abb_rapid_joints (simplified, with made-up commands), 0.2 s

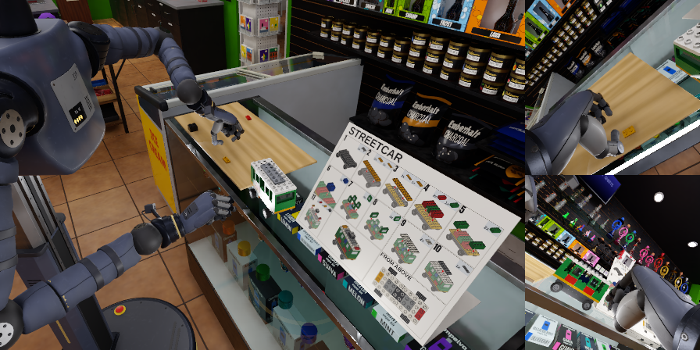R joints -3 34 -48 114 -93 -30 111, 452 -48 73, 79 36 -50, 45 21 87, 0, tips 21 44 80, 18 47 124, 6 43 74, -10 40 66, -22 39 60. L joints 62 68 -90 134 27 -84 101, 423 285 75, 0 0 -100, -89 -46 0, 17, tips 17 -23 107, 18 -67 108, 6 -44 75, -10 -40 66, -21 -39 59. Torso joints 864. Base. Camera 511 -748 674, 2 82 -58, 100 -3 0
T_ROB_R: MoveAbsJ [-3.4,33.6,-48.4,113.8,-93.5,-30.1,111.4], v10, fine, tool0;
T_ROB_R: g_MoveTo 0.0;
T_ROB_R: Set_thumb [20.9,43.8,80.3];
T_ROB_R: Set_index [17.7,46.8,124.2];
T_ROB_R: Set_middle [5.7,43.2,74.5];
T_ROB_R: Set_ring [-10.2,40.0,65.9];
T_ROB_R: Set_little [-22.4,39.1,59.8];
T_ROB_L: MoveAbsJ [62.1,68.2,-90.3,133.7,27.1,-84.2,101.3], v10, fine, tool0;
T_ROB_L: g_MoveTo 17.2;
T_ROB_L: Set_thumb [16.9,-23.1,106.8];
T_ROB_L: Set_index [17.6,-67.0,107.9];
T_ROB_L: Set_middle [6.5,-43.6,74.7];
T_ROB_L: Set_ring [-9.5,-40.1,65.7];
T_ROB_L: Set_little [-20.8,-38.6,59.5];
Set_torso [864.4];
Set_base [0.0,0.0,0.0];

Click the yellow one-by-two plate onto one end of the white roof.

T_ROB_R: Set_thumb [21.1,44.7,79.9];
T_ROB_R: Set_index [17.7,46.9,124.5];
T_ROB_R: Set_middle [5.7,43.2,74.4];
T_ROB_R: Set_ring [-10.2,40.1,65.6];
T_ROB_R: Set_little [-22.3,39.1,59.8];
T_ROB_L: g_MoveTo 12.9;
T_ROB_L: Set_thumb [17.8,-26.6,106.8];
T_ROB_L: Set_index [17.7,-64.9,107.5];
T_ROB_L: Set_middle [6.5,-43.6,74.8];
T_ROB_L: Set_little [-20.5,-38.6,59.6];
Set_base [0.1,0.0,0.0];
